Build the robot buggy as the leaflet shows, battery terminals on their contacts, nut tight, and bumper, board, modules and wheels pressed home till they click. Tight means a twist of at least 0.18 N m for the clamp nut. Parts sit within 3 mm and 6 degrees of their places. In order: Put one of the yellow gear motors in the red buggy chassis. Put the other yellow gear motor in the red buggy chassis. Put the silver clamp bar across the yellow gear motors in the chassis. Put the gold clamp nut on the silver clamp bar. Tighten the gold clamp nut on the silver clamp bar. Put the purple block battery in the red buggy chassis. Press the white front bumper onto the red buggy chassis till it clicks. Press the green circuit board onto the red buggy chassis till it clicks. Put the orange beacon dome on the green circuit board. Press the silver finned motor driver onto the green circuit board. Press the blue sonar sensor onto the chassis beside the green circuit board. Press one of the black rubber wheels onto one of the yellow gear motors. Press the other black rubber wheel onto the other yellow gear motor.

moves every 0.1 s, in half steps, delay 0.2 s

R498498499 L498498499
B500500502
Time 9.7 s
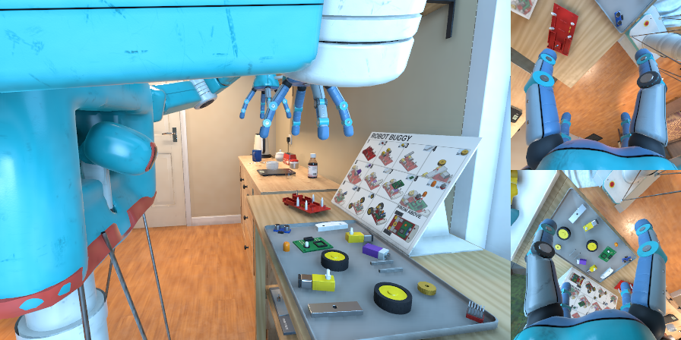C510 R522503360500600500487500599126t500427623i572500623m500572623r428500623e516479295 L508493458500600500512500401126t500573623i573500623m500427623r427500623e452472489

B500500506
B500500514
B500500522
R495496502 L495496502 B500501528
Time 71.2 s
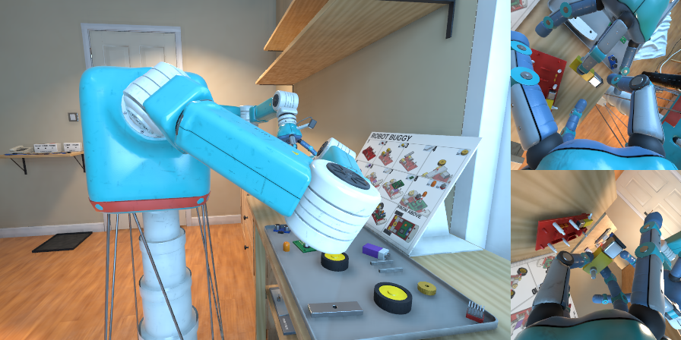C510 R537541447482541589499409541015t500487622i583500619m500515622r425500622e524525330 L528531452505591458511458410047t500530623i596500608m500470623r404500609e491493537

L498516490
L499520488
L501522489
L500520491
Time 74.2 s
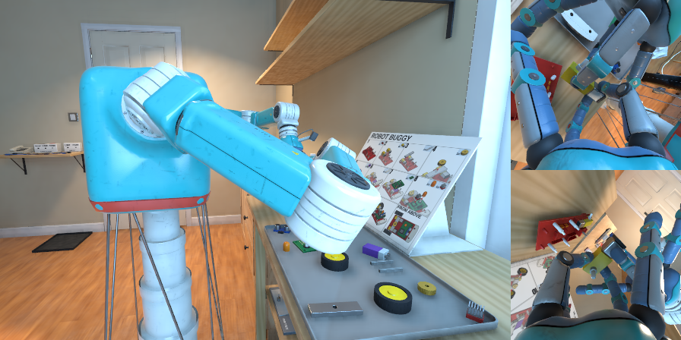C510 R537541447482541589499409541015t500487622i583500619m500515622r425500622e524525330 L528539448505591458511458410013t500514624i596500609m500487624r404500609e492498534

Lt500474481i495500504m500536469r505500504
Li495500504r505500504
Li494500505r505500504
Lr506500504
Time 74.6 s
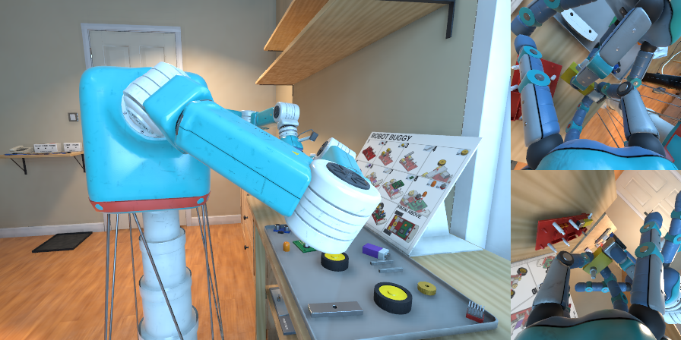C510 R537541447482541589499409541015t500487622i583500619m500515623r425500622e524525330 L528540448505591458511458410011t500513623i589500615m500488623r410500614e492498534

Li498500501r506500504
hold
Li498500501r505500503
Li496500502
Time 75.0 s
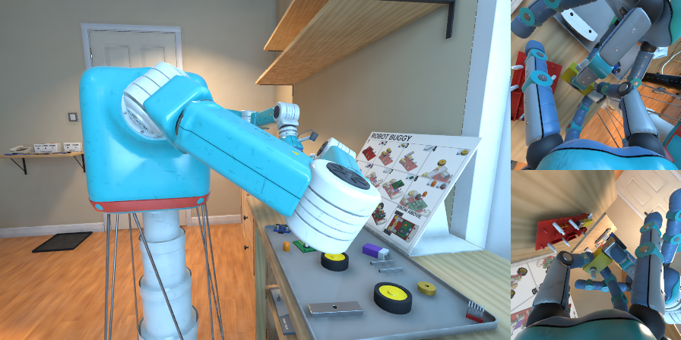C510 R537541447482541589499409541015t500487622i583500619m500516623r425500622e524525330 L528540448505591458511458410011t500512623i585500618m500488623r416500618e492498534

hold
Rt500513493i501500499m500480489 Li496500502r502500501
Rt500499500i501500500m500499500 Li496500502r502500501
Rt500499500m500501500
Rt500497500i501500499m500502500 Li496500502r502500501
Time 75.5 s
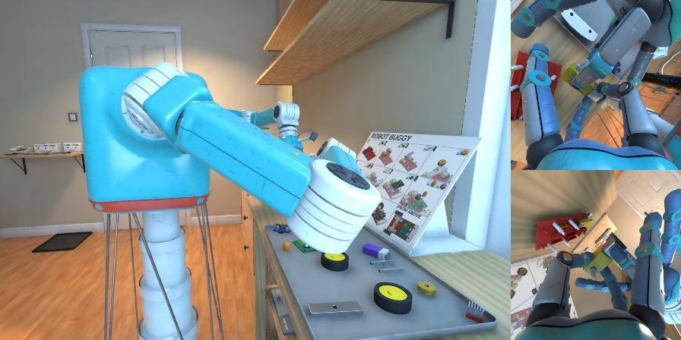C510 R537541447482541589499409541017t500486622i582500620m500516623r425500622e524525330 L528540448505591458511458410011t500512623i580500620m500488623r420500620e492498534

Rt500497499m500503499
Rt500492500i504500497m500507500r494500497
Ri509500494m500507500r488500494
Rt500494501i511500492m500505500r488500494
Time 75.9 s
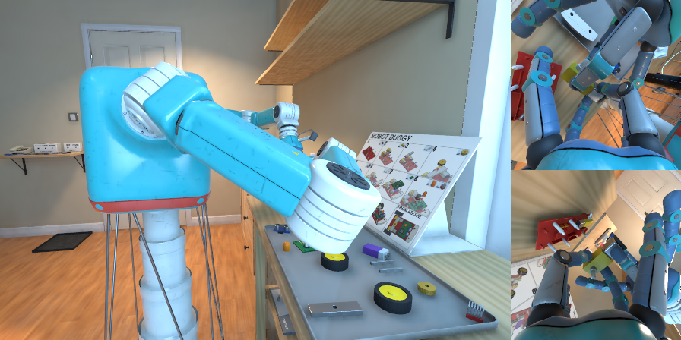C510 R537541447482541589499409541025t500482622i583500618m500520623r424500622e524525330 L528539448505591458511458410011t500512623i577500621m500488623r422500621e492498534

Ri509500493m500502500r489500493
Rr491500493
Ri503500497r493500494
Rr493500494
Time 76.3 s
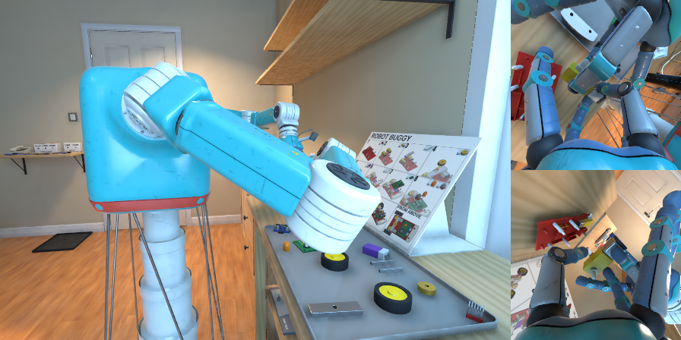C510 R537541447482541589499409541035t500476623i592500612m500524623r411500614e524525330 L528539448505591458511458410011t500512623i577500622m500488623r422500621e492498534

Ri504500496
hold
hold
R499494493
R500490487
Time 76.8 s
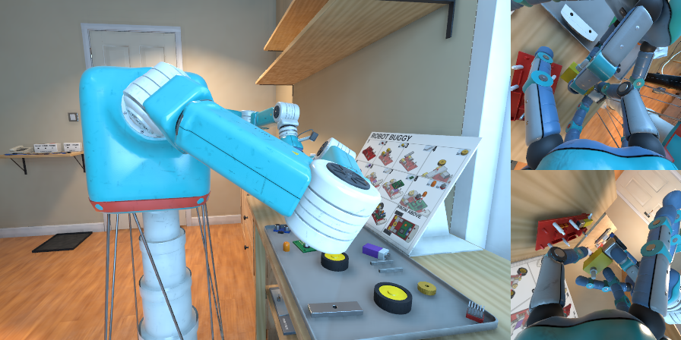C510 R537541447482541589499409541035t500476623i592500612m500524623r404500609e524525330 L528539448505591458511458410011t500512623i577500622m500488623r422500621e492498534

R502488479
R504486473
R505484467
R506482465
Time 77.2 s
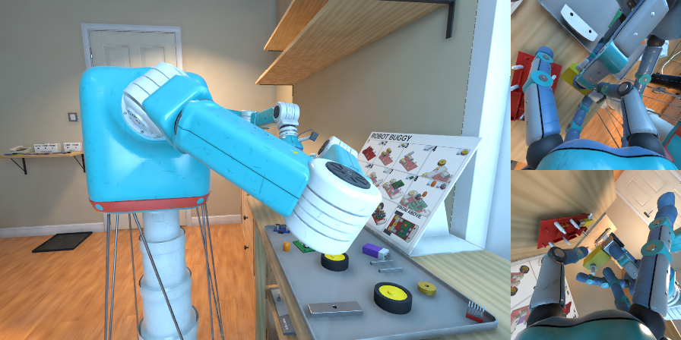C510 R537540443482541589499409542035t500476623i592500612m500524623r404500609e523524327 L528539448505591458511458410011t500512623i577500622m500488623r422500621e492498534

R504484469e490482475
R503486475
R500488482
R500492487
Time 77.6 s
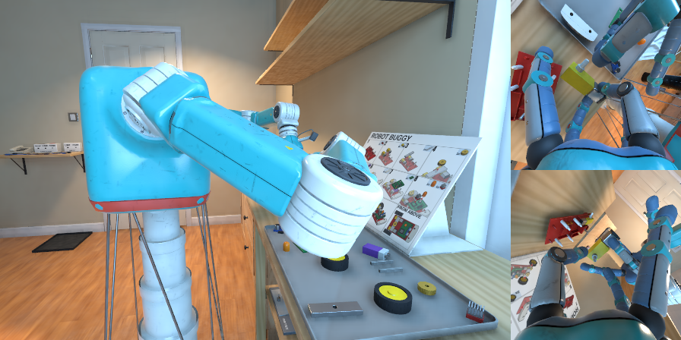C510 R538536436482541589499409541035t500476623i592500612m500524623r404500609e521520321 L528539448505591458511458410011t500512623i577500622m500488623r422500621e492497534

hold
hold
hold
R498496499
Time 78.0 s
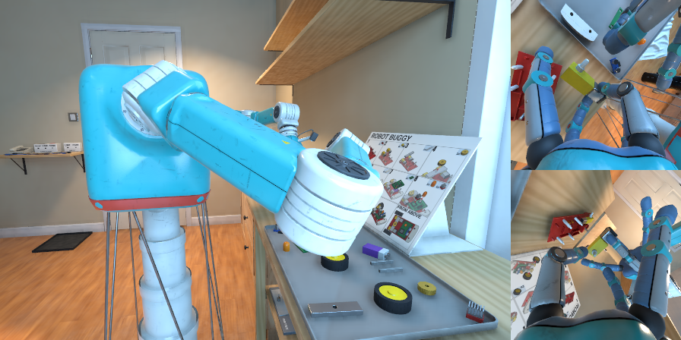C510 R539536434482541589499409541035t500476623i592500612m500524623r404500609e520520320 L528540448505591458511458410011t500512623i577500622m500488623r422500621e492497534

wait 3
Li512500493r490500493
Li514500491r487500492
Li514500491r487500491
Li512500491r488500491
Li510500491r494500495
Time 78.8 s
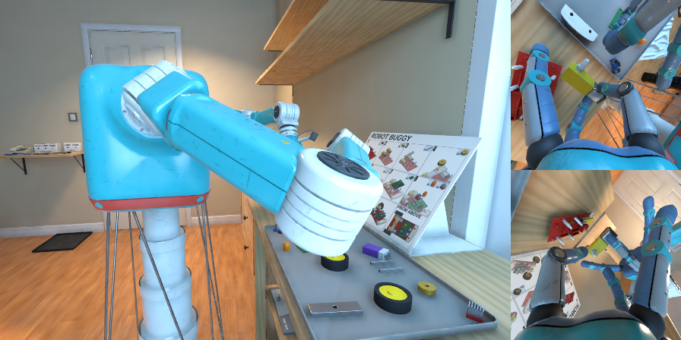C510 R539536434482541589499409541035t500476623i592500612m500524623r404500609e520520320 L528539448505591458511458410011t500512623i586500616m500488623r413500615e492497534

Lr495500495
Lr495500495
Lr495500495
hold
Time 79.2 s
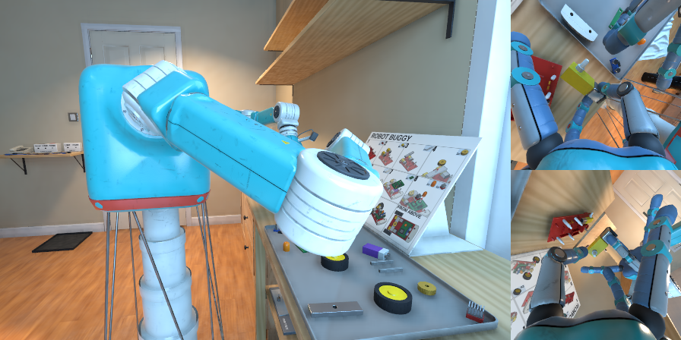C510 R539536434482541589499409541035t500476623i592500612m500524623r404500609e520520320 L528539448505591458511458410011t500512623i595500609m500488623r406500611e492497534

hold
R498496490496500498500 L500498504501494503500
R496498480492502498500 L503498508503486504500
R495498469489502499500 L505498512503480504500
R496500458486500497500 L508498515502474505500
